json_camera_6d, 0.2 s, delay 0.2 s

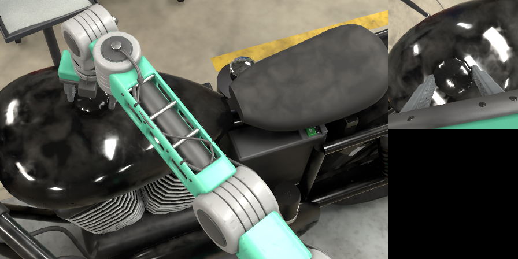R -207 -64 1243, -14 36 92, 98 18 8, 72. Camera 2087, -2 -54 -84
{"arm": {"position": [-0.207, -0.064, 1.243], "rotation": [0.133, -0.916, 0.379, 0.981, 0.177, 0.084], "gripper": 0.072}}

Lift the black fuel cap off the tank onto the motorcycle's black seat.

{"arm": {"position": [-0.208, -0.064, 1.243], "rotation": [-0.147, -0.929, 0.339, 0.978, -0.084, 0.192], "gripper": 0.062}}
